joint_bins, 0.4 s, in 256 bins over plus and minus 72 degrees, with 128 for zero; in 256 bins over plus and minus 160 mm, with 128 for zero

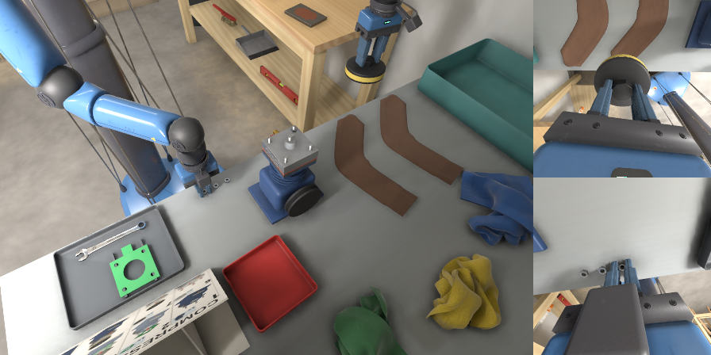R joints -10 3 88 0 -91 37, 445 -152 874, 0 0 -100, -46 -89 0, 12. L joints 8 49 56 0 -105 135, 688 298 1107, 0 0 -100, -60 -80 0, 36. Torso joints 829. Base. Camera 827 -452 1589, -29 49 -82, 86 51 0

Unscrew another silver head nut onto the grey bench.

128 128 128 128 128 128 71 128 128 128 128 128 128 0 128 128 128 128
